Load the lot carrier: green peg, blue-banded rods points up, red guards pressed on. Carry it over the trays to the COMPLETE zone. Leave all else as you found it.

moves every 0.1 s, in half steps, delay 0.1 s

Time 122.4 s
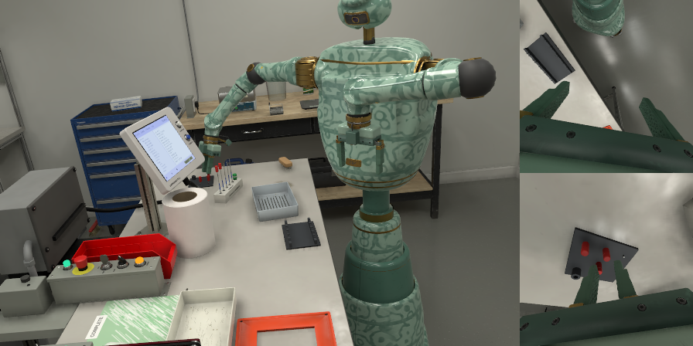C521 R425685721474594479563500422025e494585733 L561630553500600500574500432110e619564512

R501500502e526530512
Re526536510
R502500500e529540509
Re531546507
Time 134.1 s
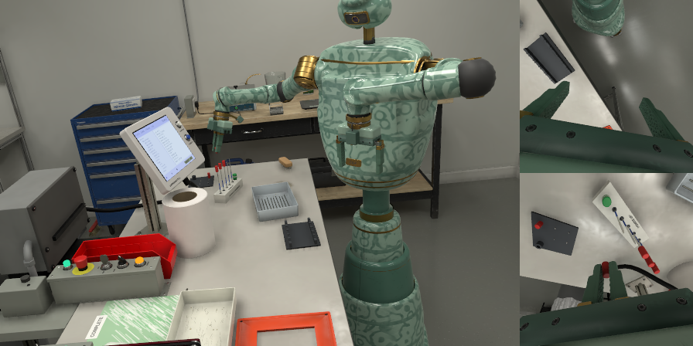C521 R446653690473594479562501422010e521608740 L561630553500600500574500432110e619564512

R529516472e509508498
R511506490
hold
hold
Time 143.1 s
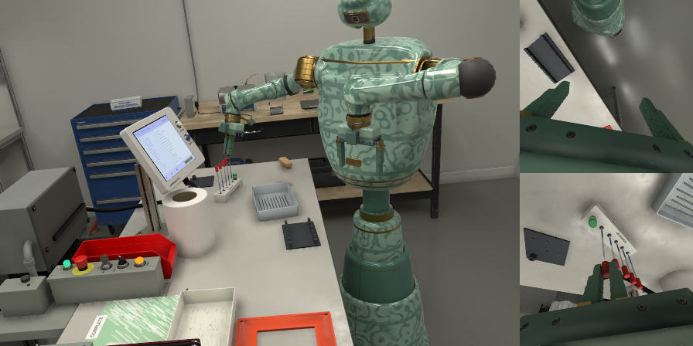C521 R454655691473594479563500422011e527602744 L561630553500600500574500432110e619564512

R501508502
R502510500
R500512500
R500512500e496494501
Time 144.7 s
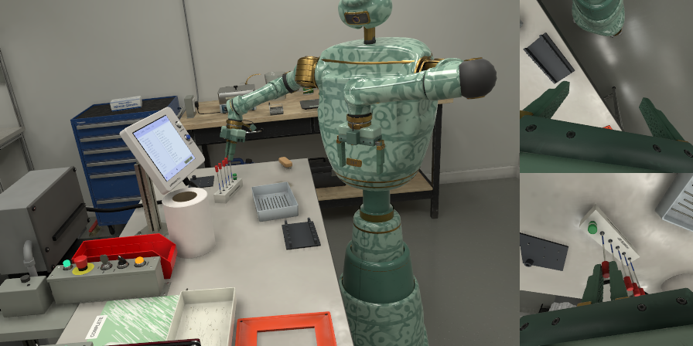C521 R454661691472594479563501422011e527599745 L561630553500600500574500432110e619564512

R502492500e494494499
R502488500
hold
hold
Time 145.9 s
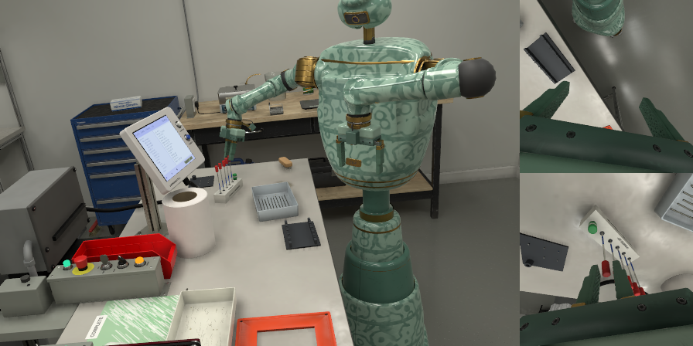C521 R454661691473594479563500422021e526597745 L561630553500600500574500432110e619564512

R500496500
R501474502
R501456502498496501500e511490505
R501484502490486508500e528510502
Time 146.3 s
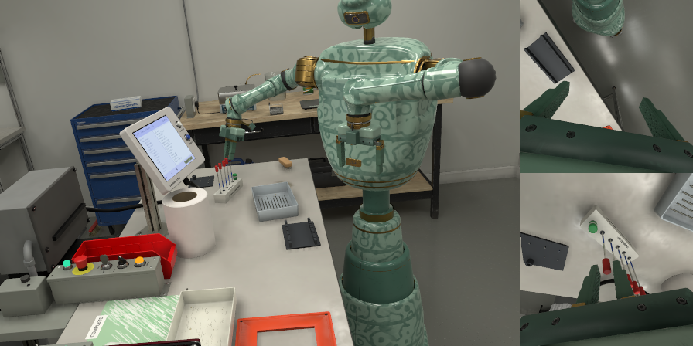C521 R454659691473594479563500422021e526596746 L561630553500600500574500432110e619564512

R501526504483476512540e534516502
R504550509480472514540e532506503
R504556511478470515540e526506502
R504558511478470515529e516510500
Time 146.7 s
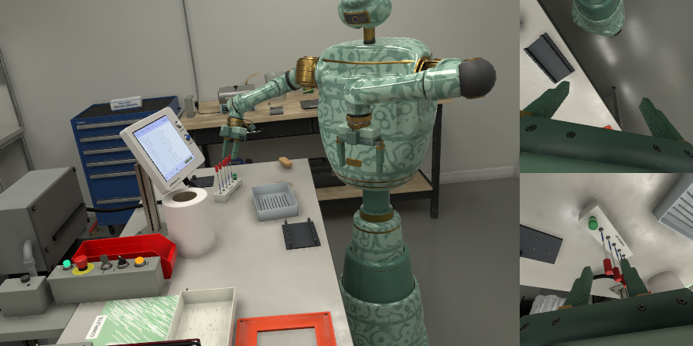C521 R455661692471589465573498432059e532597746 L561630553500600500574500432110e619564512

R504556509480470516500e507520496
R503556505480472516500e502532490
R500554498480472516500e502548484
R498544491482476514500
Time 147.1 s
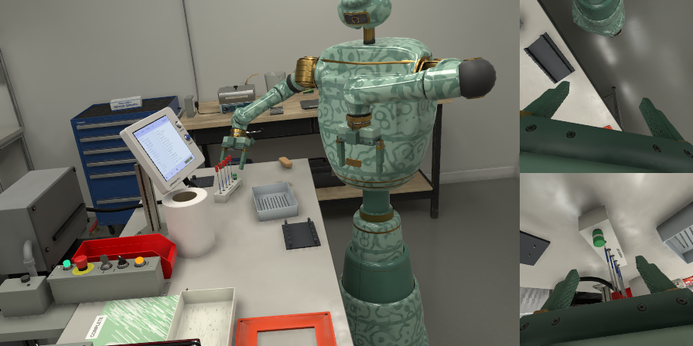C521 R455674694471579446587497450088e533602745 L561630553500600500574500432110e619564512

R498534489487480511500
R500518492492488506500
hold
hold
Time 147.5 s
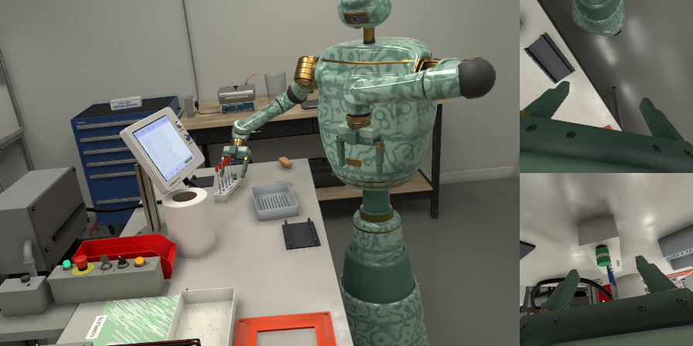C521 R455681692474571434593500463088e533612741 L561630553500600500574500432110e619564512

hold
R496514491
R493530484
R492536480
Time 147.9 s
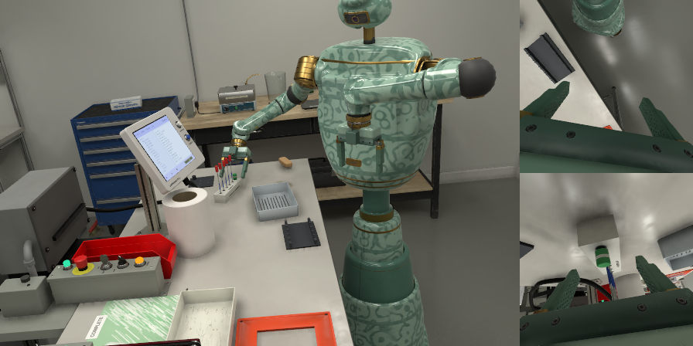C521 R454683691474571434593500463088e532614740 L561630553500600500574500432110e619564512

R492538482
R493534484
R495528486
R499516494
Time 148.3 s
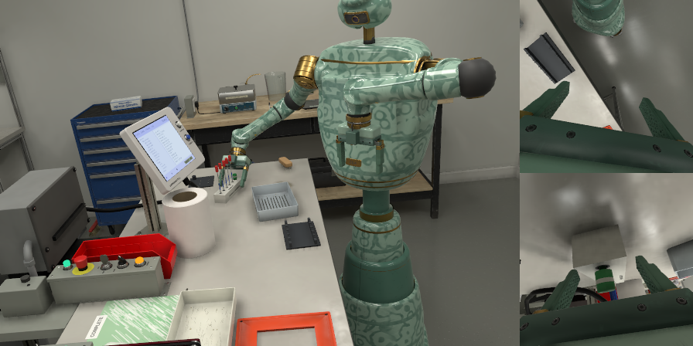C521 R453690687474571434593500463088e530618737 L561630553500600500574500432110e619564512

R500506498
hold
R500500500500500500460
R500498500500500500460
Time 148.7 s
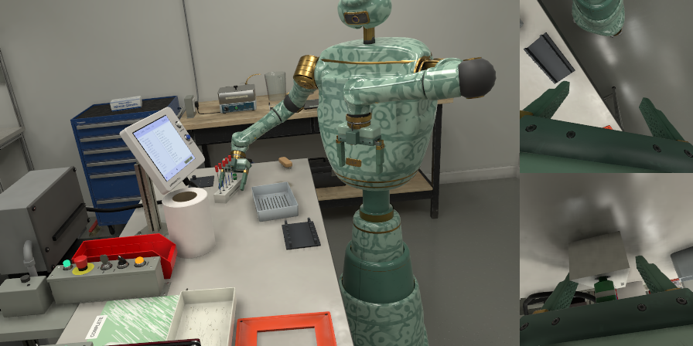C521 R453693686474571435593500463088e529620736 L561630553500600500574500432110e619564512

R500498500500500500460
R500498500500500500460
R500500500500500500490
R500500500500500500490
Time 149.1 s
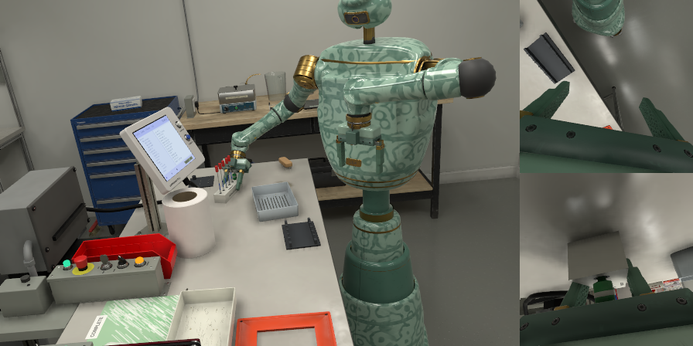C521 R453692686474571435593500463050e529620736 L561630553500600500574500432110e619564512

R500500500500500500490
hold
hold
hold
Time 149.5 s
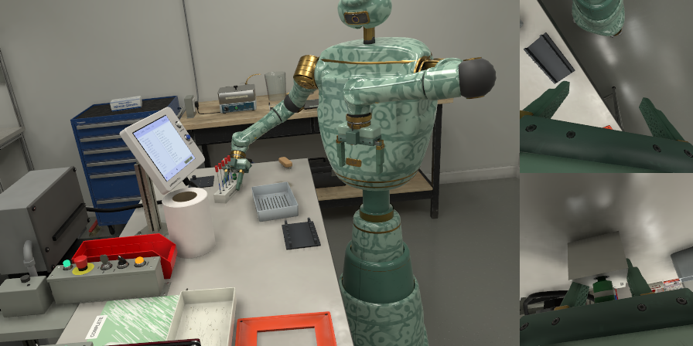C521 R453692686474571435593500463050e529620736 L561630553500600500574500432110e619564512

hold
R500468500
R504434499
R514400493
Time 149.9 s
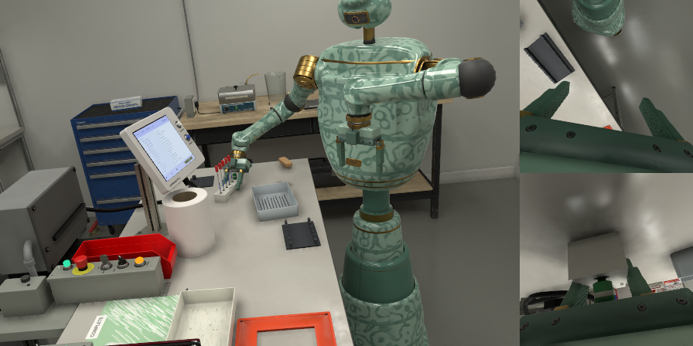C521 R453689687474572436593500463049e529615739 L561630553500600500574500432110e619564512

R532386487498500501500e521412542
R548390472e515392541
R556406455e507390530
R559436434e490410516
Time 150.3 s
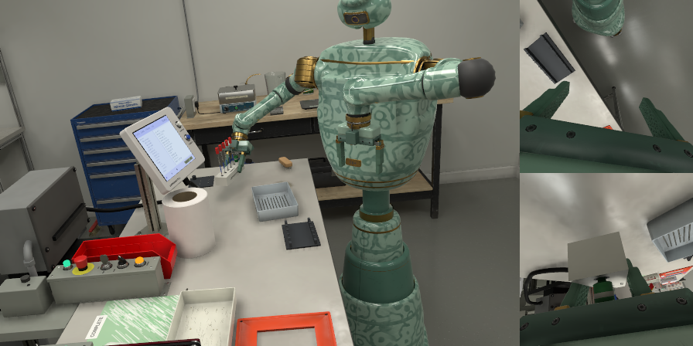C521 R459670684473572436593501462050e532599746 L561630553500600500574500432110e619564512

R560460418498498500500
R556480419
R551486424e456466494
R547490429e481516494
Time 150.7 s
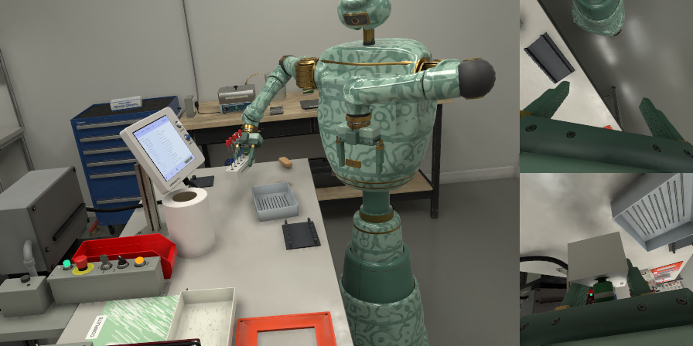C521 R471661669474572436593500463050e526581748 L561630553500600500574500432110e619564512

R543488432e513558499 Le498498500
R536488443
R522490468
R509494490
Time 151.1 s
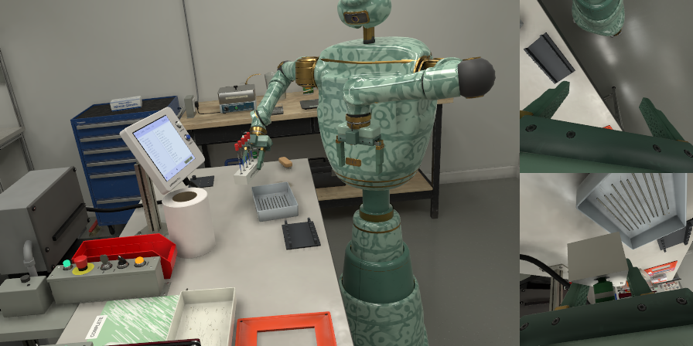C521 R479660655474572435593500463050e526590747 L561630553500600500574500432110e619564512

hold
hold
hold
B502502501
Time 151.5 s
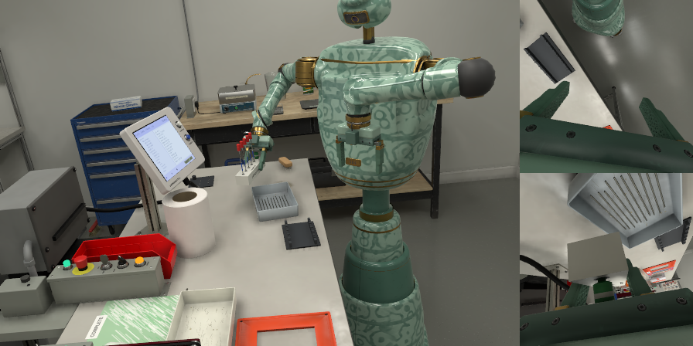C521 R480660654475572435593500464050e526591747 L561630553500600500574500432110e619564512

B506504502
B510506504
B513509506
B516512507
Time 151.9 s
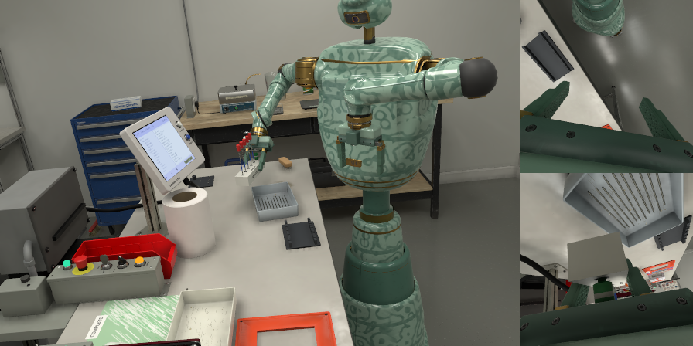C521 R479660651475572435593500464050e525591744 L561630551500600500574500433110e619564510

B519514508
B522516510
R500494498496500501500 B525518511
B528520512
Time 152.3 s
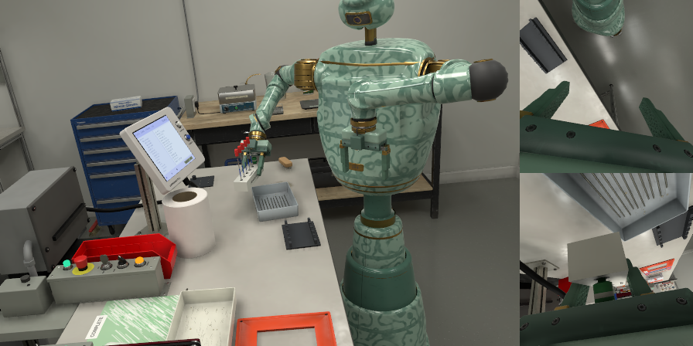C521 R478660636477571434594500467050e520590728 L562630538500600500576500435110e622564498

B531522513
B532524514
B534525515
B535525515
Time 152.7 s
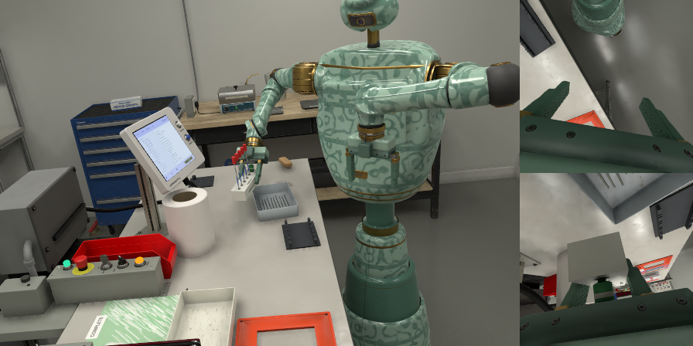C521 R476660618479571433595499470050e516590714 L564630523500600500578500438110e625564487

R502496500498500501500 B536526516
B536526516
B536527516
B536527516
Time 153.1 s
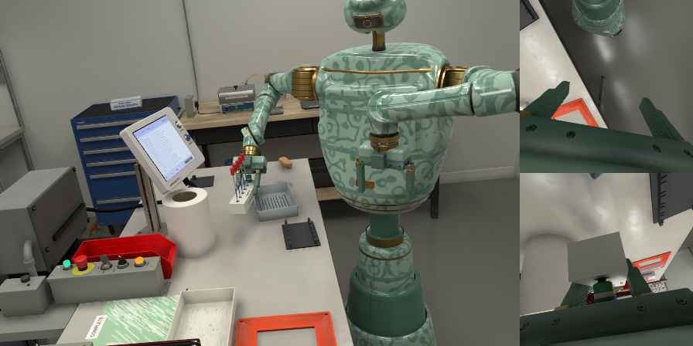C521 R475660591483571432597500475050e509590686 L567630501500600500581500442110e631564466

B536526516
B535525515
B534525514
R502494500 B532523514
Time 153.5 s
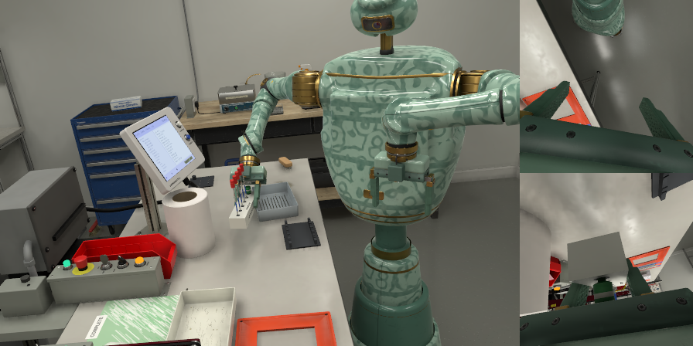C521 R475660570485571431598500479050e505590670 L571630484500600500584500445110e635564453

B530521513
B528520512
B525519511
B523517510
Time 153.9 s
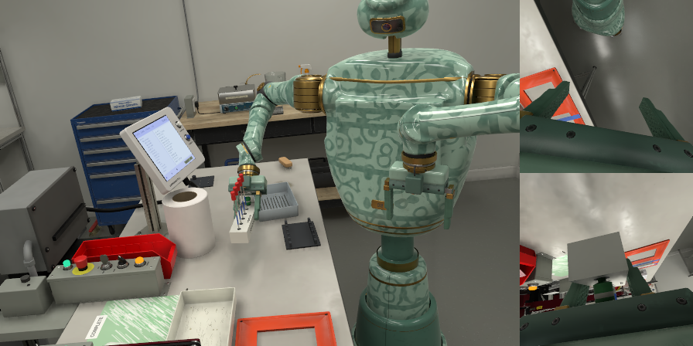C521 R476660550488571431598500483050e502590651 L575630467500600500586500448110e640564439

B520514509
B516511507
B513509505
B509507504
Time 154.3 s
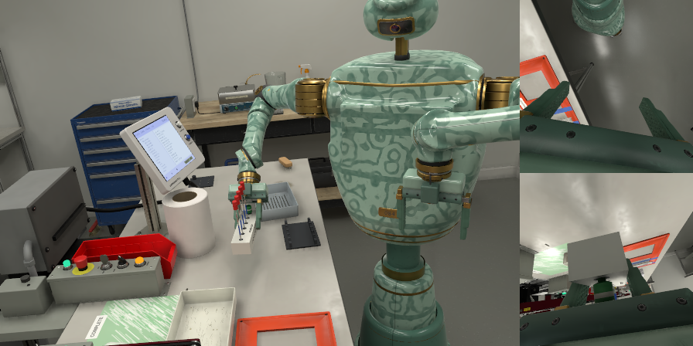C521 R477660535490571430599500485050e501590636 L578630456500600500587500451110e645564429

B506504503
hold
hold
hold
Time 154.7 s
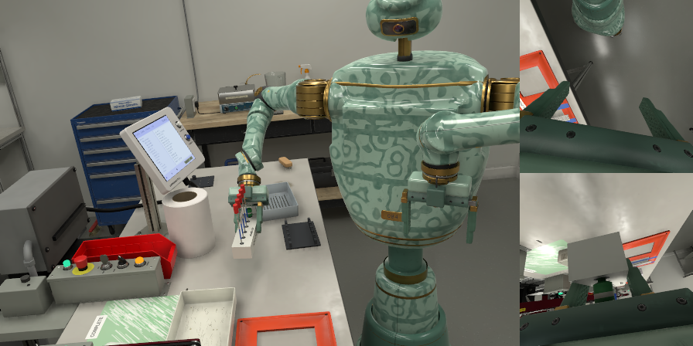C521 R477660532490571430599500486050e500590634 L579630453500600500587500451110e645564427

hold
hold
hold
hold
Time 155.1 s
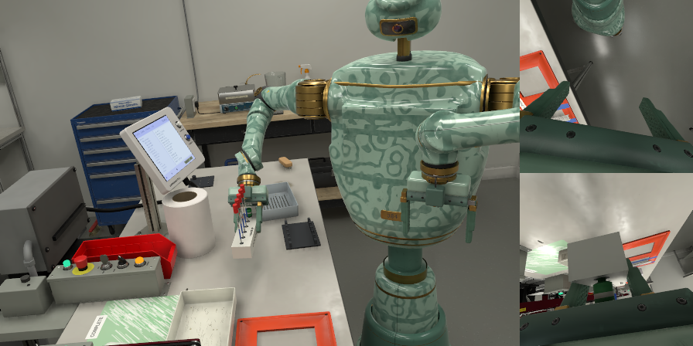C521 R477660532491571430599500486050e500590634 L579630453500600500587500451110e645564427

R498496500498502500500
R485498484498510500500
R470498468498520501500
R462498460498526501500
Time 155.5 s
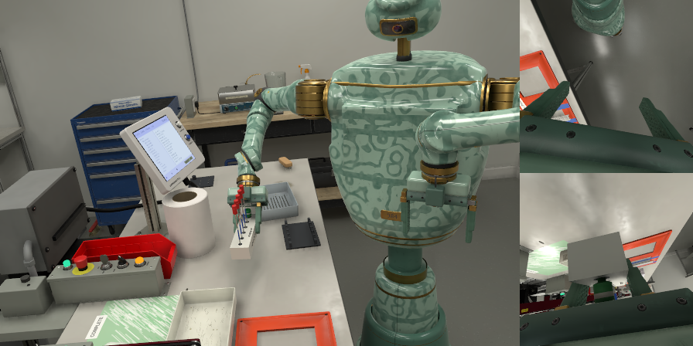C521 R476661531489571431599499483050e500593633 L579630453500600500587500451110e645564427

R459498464498528501500e445510464
R459496466498526501500e396444453
R461498456496526501500e376426432
R455498448498528501500e376432405
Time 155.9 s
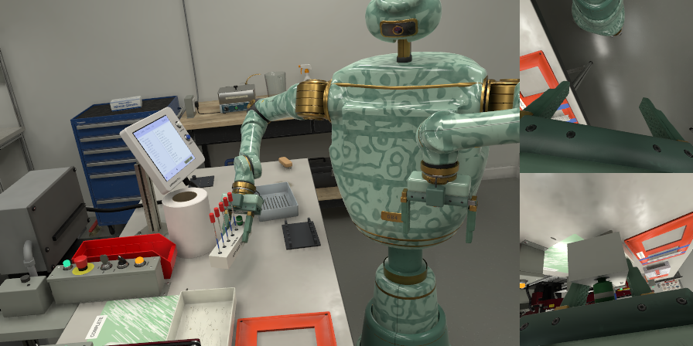C521 R467662524474571435593500463050e490597626 L579630453500600500587500451110e645564427

R451498445498532501500e385440385
R443498444496536501500e402452376
R439500445495536503500e427470382
R438500449497536503500
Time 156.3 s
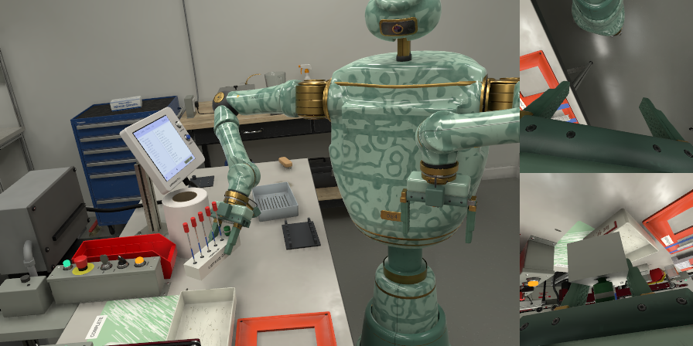C521 R456663513459571443581500441050e466584604 L579630453500600500587500451110e645564427

R435496454497538503500
R434498458498538501500e475500420
R431496459497538503500e484512428
R431498463497538503500e489518432
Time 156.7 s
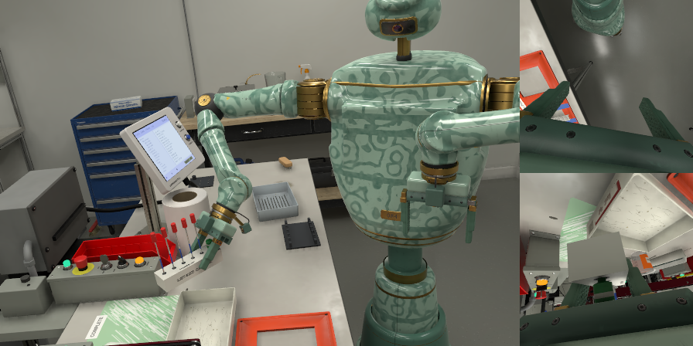C521 R442665503445571457561499421050e457581582 L579630453500600500587500451110e645564427

R428498467497538503500e493514435
R426498473498538501500
R425498476498538501500
R423498476499538504500
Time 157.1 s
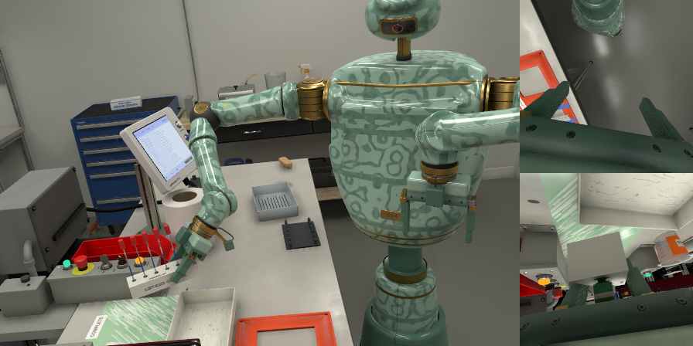C521 R426666495435572474536499407050e455584568 L579630453500600500587500451110e645563427

R427498477499538504500
R433502480499538504500
R444520483499532504500
R460546487499520504500e517536428
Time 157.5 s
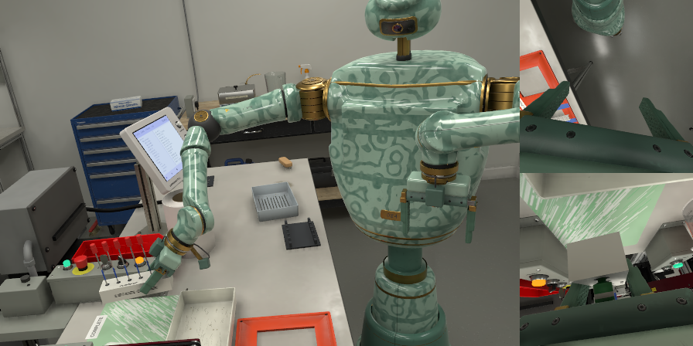C521 R408669490430572496505499400050e457588549 L579630453500600500587500451110e645564427

R475564492499510504500e520544439
R488570499e521550454
R499560504
R503544505
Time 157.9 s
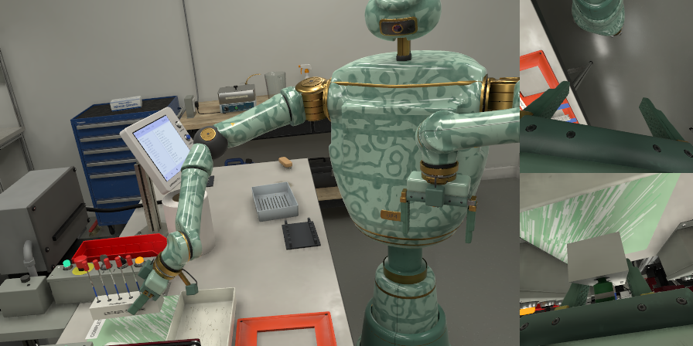C521 R404684488430572501498499400050e461598539 L579630453500600500587500451110e645564427

R501524502
hold
hold
hold
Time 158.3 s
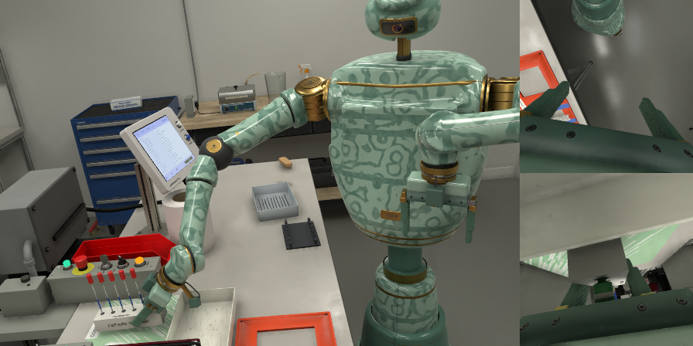C521 R404690488430572500498499400050e463601537 L579630453500600500587500451110e645564427

R501494502501500504500
hold
hold
R501496502501500502500
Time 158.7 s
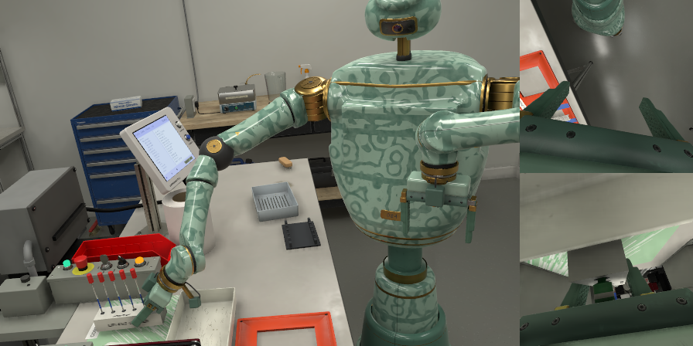C521 R404690488430571501498499400050e463601537 L579630453500600500587500451110e645564427

R501500502
R502504500
R500504500
R502504500
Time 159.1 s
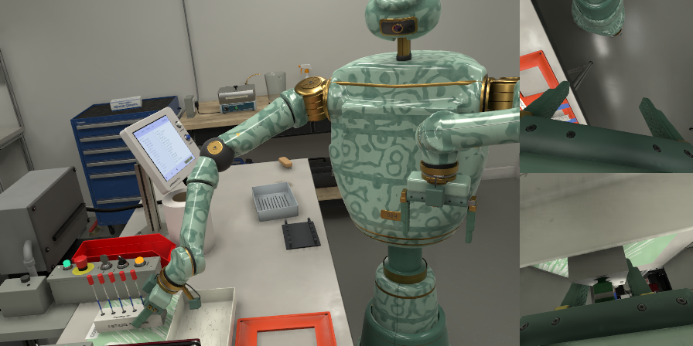C521 R404691488430571501498500400050e463602536 L579630453500600500587500451110e645564427

R502504500501500504500
R502504500
R502506500
R502510500
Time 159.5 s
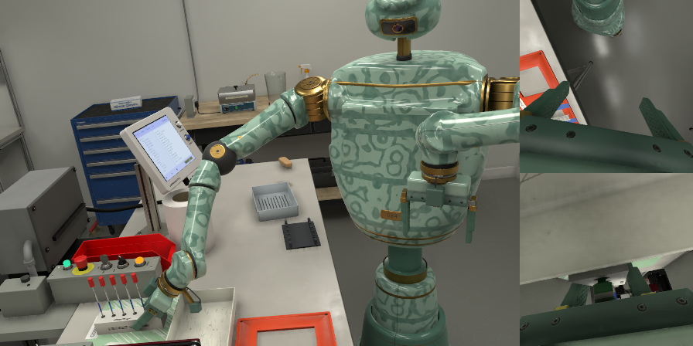C521 R404693488428570502498500400050e465604535 L579630453500600500587500451110e645564427

R502494500500500500500
hold
hold
hold
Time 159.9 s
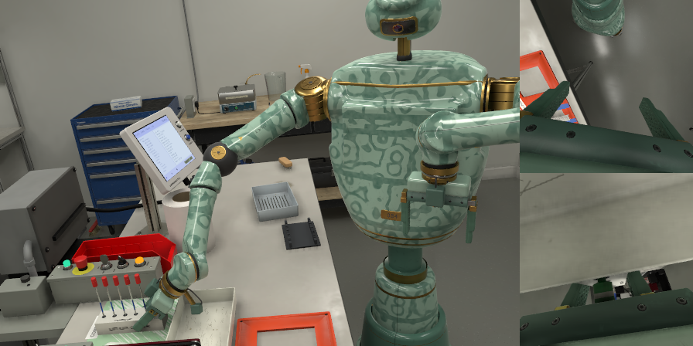C521 R404693488428570502498500400050e465604535 L579630453500600500587500451110e645564427

hold
hold
R500496500500500500500
hold
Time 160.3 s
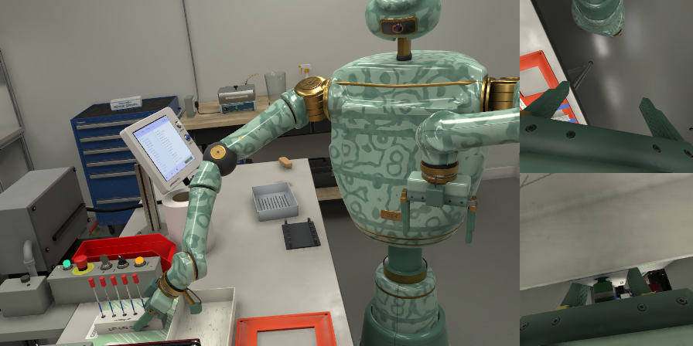C521 R404693488428570502498500400050e465604535 L579630453500600500587500451110e645564427

R504498501500500500500
hold
hold
R504498501
